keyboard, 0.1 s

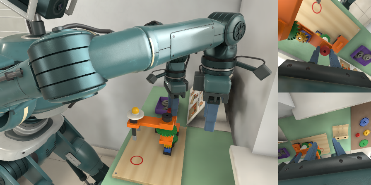R 166 262 409, 0 100 0, -26 0 -97, 50. L 118 363 629, 1 100 1, -11 0 99, 31. Base. Camera 1253, 0 42 91, 100 0 0

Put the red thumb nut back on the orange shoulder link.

L> e12 x9
